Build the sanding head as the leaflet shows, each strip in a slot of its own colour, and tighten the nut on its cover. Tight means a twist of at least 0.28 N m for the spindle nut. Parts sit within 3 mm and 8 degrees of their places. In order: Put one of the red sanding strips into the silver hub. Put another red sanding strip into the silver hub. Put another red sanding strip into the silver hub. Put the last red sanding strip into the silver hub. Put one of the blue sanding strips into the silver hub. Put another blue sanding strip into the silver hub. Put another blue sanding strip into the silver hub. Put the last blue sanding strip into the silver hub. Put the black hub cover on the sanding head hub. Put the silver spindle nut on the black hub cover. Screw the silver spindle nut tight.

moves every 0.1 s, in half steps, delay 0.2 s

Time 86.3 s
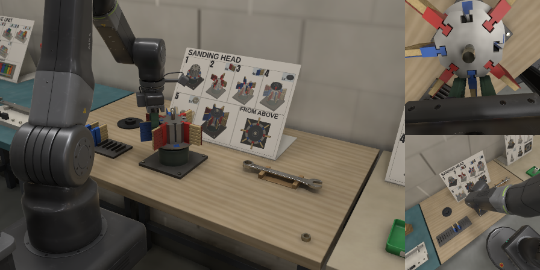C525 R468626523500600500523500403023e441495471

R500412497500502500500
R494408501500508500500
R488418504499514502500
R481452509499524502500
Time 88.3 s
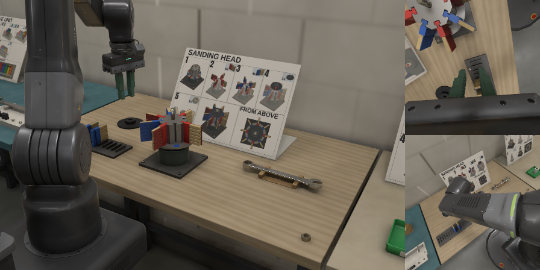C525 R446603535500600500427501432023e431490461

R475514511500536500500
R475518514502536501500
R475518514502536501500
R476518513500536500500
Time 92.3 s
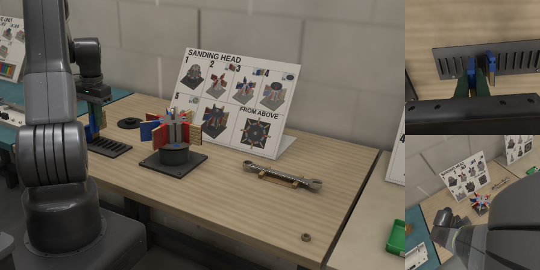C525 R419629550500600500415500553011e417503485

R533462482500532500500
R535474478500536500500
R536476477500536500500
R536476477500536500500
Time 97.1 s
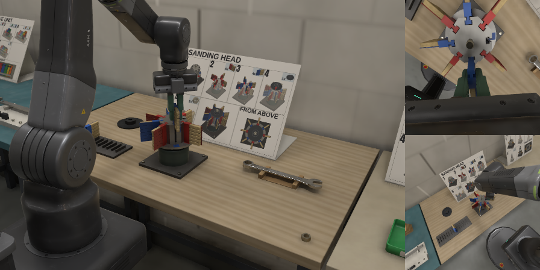C525 R484611513500600500597500523011e444489457

R500510497
R498510499
R498510499
R498510499
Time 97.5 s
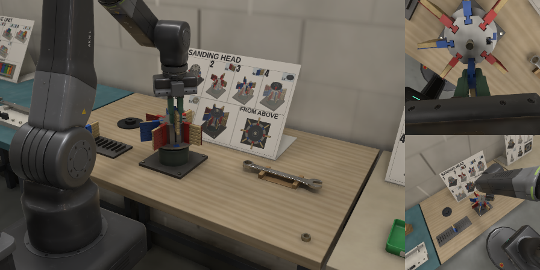C525 R483613513500600500597500523011e445490459

R498510499
R500510500
R500510500
R498510499
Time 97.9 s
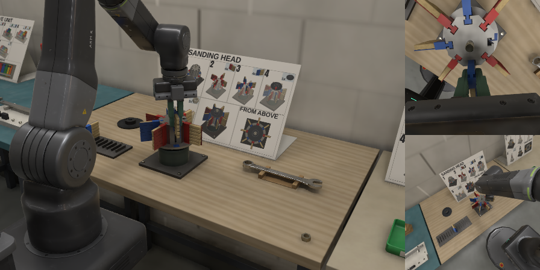C525 R484616513500600500597500523011e445491460

R498510499
R500510497
R501510498
R500510500
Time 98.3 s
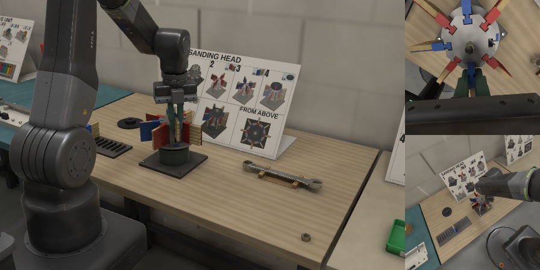C525 R484618513500600500597500523011e446491462

R498510499
R498510499
R498510499
R498510499
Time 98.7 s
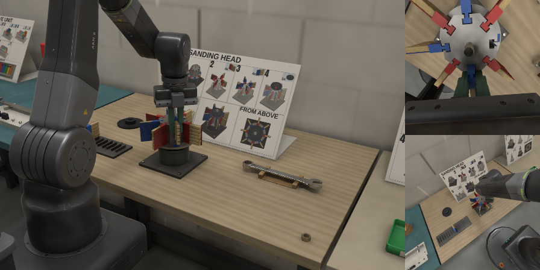C525 R484621513500600500597500523011e447492463

R500510500
R500510500
R498508499
R498508499
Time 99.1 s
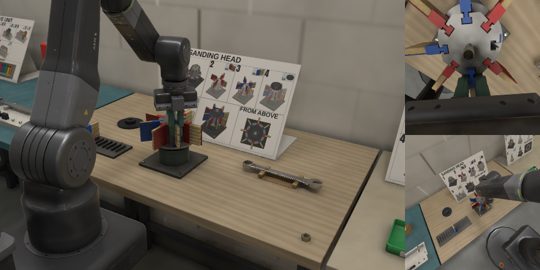C525 R484623513500600500597500523011e448493465

R498508499
R498508499
hold
R498504499
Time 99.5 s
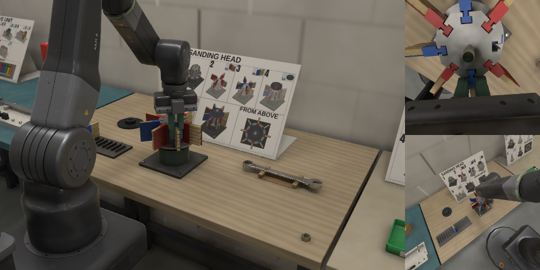C525 R484625513500600500597500523011e448494467

R498504499
R498504499
R498498499
hold
hold
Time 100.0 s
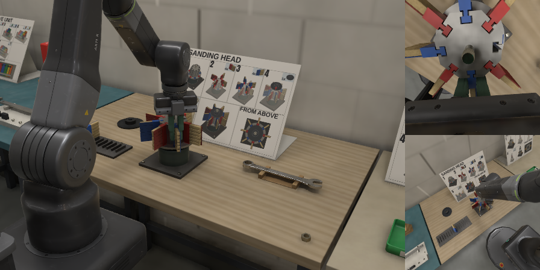C525 R484626513500600500597500523011e448494468

hold
hold
hold
R498500499500500500514
R498500499500500500512
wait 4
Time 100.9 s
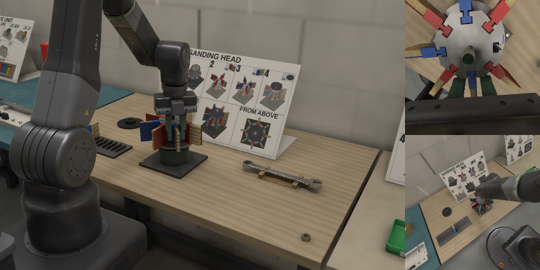C525 R483626513500600500597500523025e448494468

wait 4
R500476497
R500452497
R500428497
R497414500
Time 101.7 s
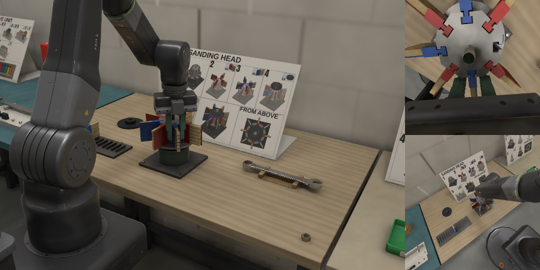C525 R483624513500600500597500523023e448493466

R492410504500494500500
R484420508500484500500
R474454513500474500500
R464488519500468500500
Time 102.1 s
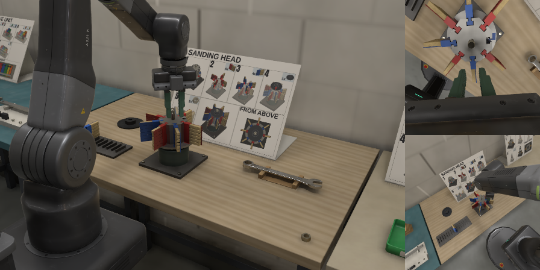C525 R483606513500600500597500525023e443488454

R461504521500466500500
R461504521500464500500
R461504521499464502500
R461504521499464502500
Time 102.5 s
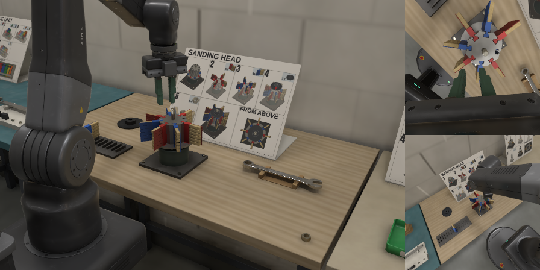C525 R476601517501600500589499546023e439487451

R461504521500464500500
R460504518500464500500
R460504518502464501500
R461502521502464501500
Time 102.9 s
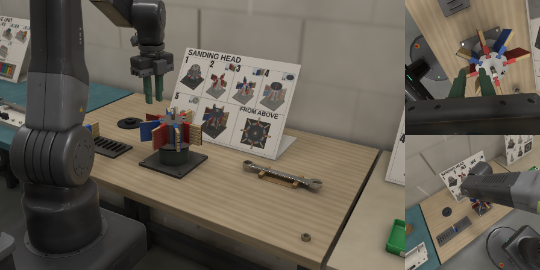C525 R467602522500600500572500569023e437488454

R462502522500464500500
R461502521500466500500
R462502519500466500500
R462504519500464500500
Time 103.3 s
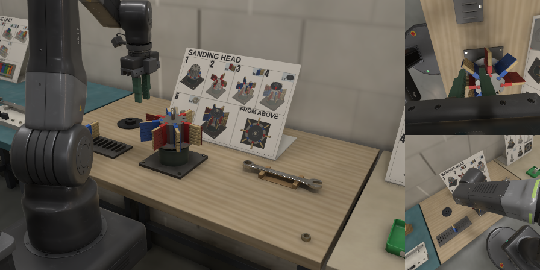C525 R458603527501600500550500586023e435489457

R462504519502464501500
R462506519502464501500
R463510521500464500500
R462514522499464502500
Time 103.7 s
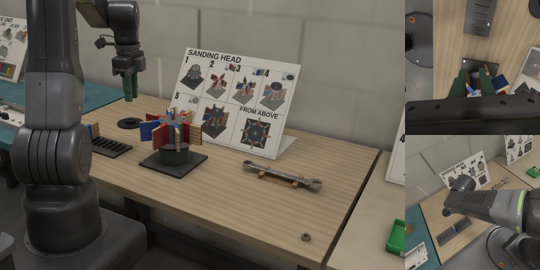C525 R450604532501600500525500597023e432490460

R462516522499464502500
R462520519500466500500
R462520519502466501500
R462518519502464501500
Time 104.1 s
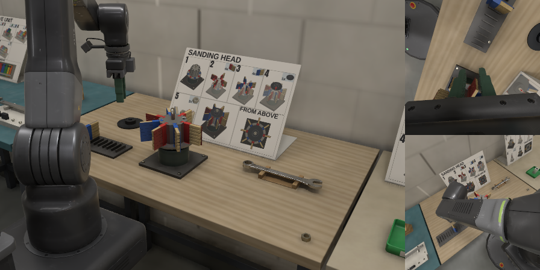C525 R441607537500600499497501600023e429492465

R462518519500464500500
R462518519500464500500
R461518521502464501500
R462518519502464501500
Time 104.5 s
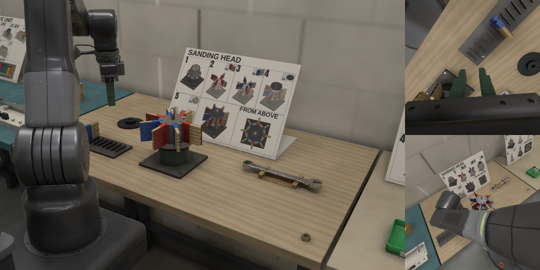C525 R433611542500600500470500596023e425494471

R463520518500466500500
R464518519500466500500
R463518521500464500500
R462518519500464500500
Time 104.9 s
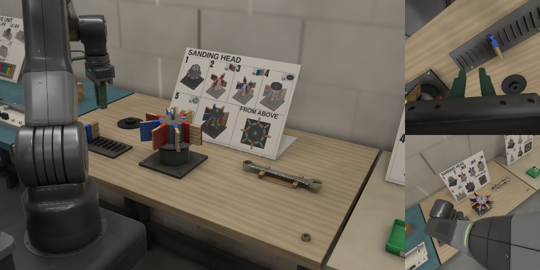C525 R424616547500600500446500584023e421497476

R462518519502464501500
R464522519502466501500
R471544516500472500500
R479570509500480500500
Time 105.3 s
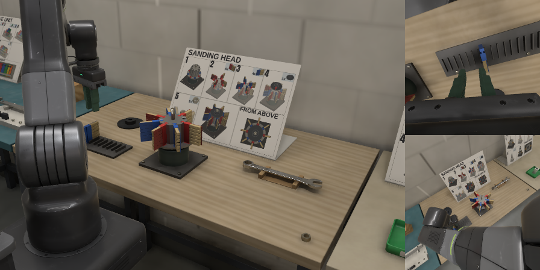C525 R416620552501600500425500566023e417501482

R488580506502488501500
R497574500
R502560497
R502542497
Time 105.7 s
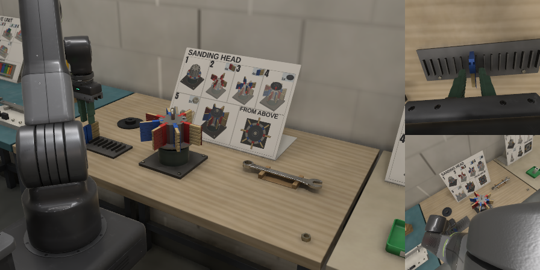C525 R411634555500600500415500552023e412509491

R501520498
hold
hold
R500498497500500500477
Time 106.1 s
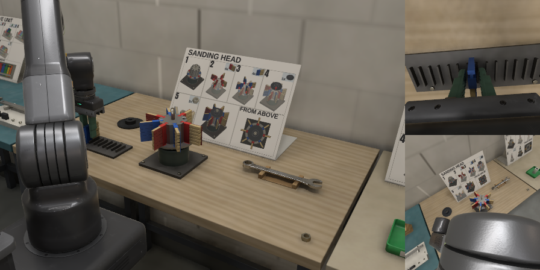C525 R411644555500600500415500552023e411514496

hold
R501498498
hold
hold
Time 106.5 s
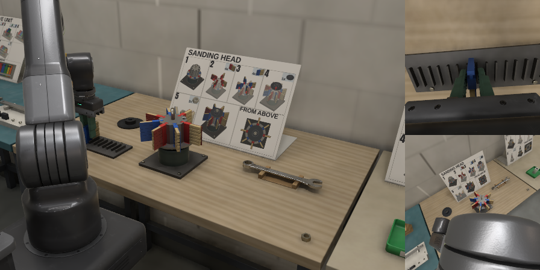C525 R411644555500600500415500552011e411514496

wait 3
R500476497
R500452497
R500426497
R502410497
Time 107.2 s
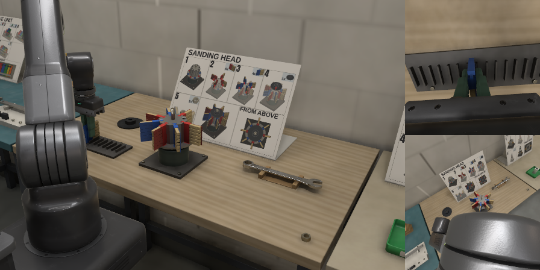C525 R411642556500600500415500552011e411513495

R511402495500504500500
R525406493500506500500
R548424485500512500500
R571442477498520499500
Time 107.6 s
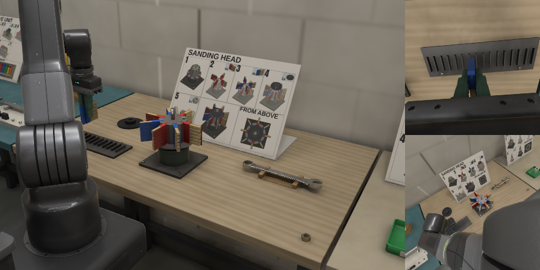C525 R411624555500600501415500553011e414504485

R583452473498522499500
R584454471500522500500
R584456471500524500500
R584456471500524500500
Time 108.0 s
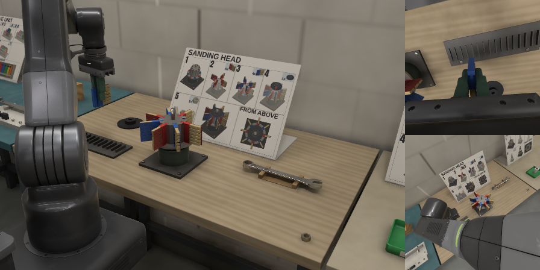C525 R425610551500600500423500564011e422497476

R584456471500522500500
R584458471498522499500
R587470471498524499500
R591482469500524500500
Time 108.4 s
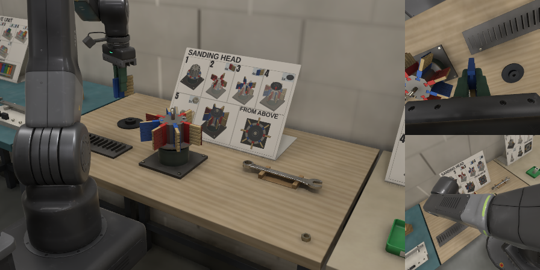C525 R444600545499600501435499576011e430492467

R594492468501524498500
R595496470500526497500
R594498471498526499500
R592500470500526500500
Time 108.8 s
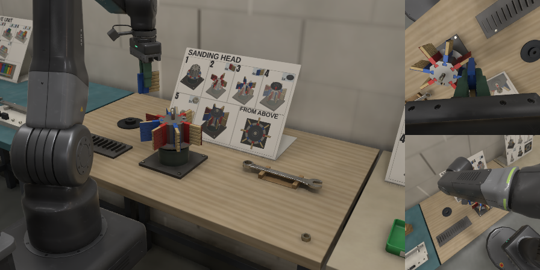C525 R464596538500600500451499587011e437491462

R592504470501526498500
R587510471501524498500
R561534480498516499500
R531556490498508499500
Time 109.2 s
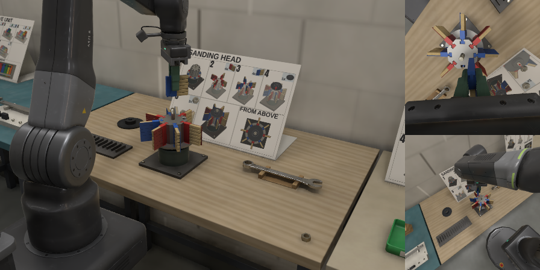C525 R484596531500600500469499595011e444491462

R512556496
R502540497
R498520496
hold
